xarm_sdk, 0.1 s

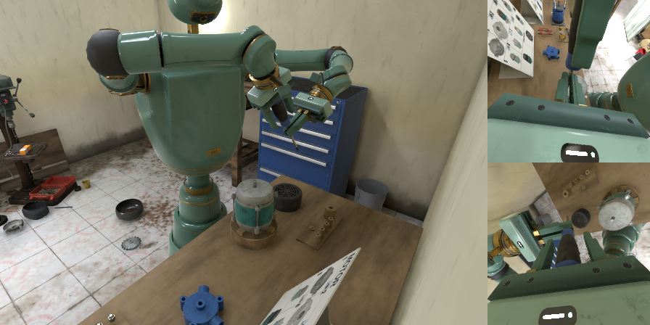R 434 52 428, -7 53 -85, 0 -85 -53, 56. L 437 82 381, 1 -82 -58, -100 -1 0, 5. Base. Camera 971 -456 676, -72 52 -47, 58 82 1
right.set_servo_cartesian([434.4, 51.9, 428.5, -148.0, 3.5, 2.3])
right.set_gripper_position(432)
left.set_servo_cartesian([437.0, 81.7, 381.4, -179.9, -54.8, -89.7])
left.set_gripper_position(39)
base.move(0.0, 0.0, 0.0)

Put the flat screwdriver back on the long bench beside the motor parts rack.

right.set_servo_cartesian([435.0, 42.0, 445.0, -148.0, 3.6, 2.4])
left.set_servo_cartesian([437.0, 81.7, 381.7, -179.9, -54.9, -89.7])
left.set_gripper_position(0)
